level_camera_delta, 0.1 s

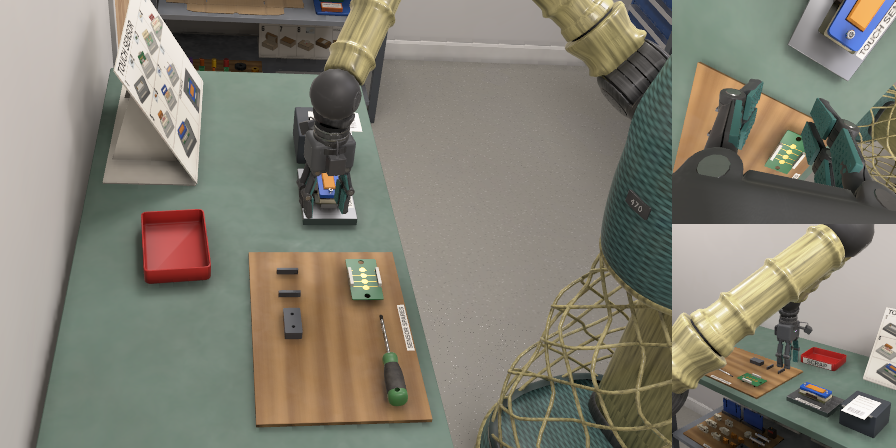R 71 954 1232, 0 100 0, 95 0 31, 56. Base. Camera 1066, 6 63 77, 100 -10 0

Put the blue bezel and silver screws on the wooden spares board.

R500500500500500500500 B500500442
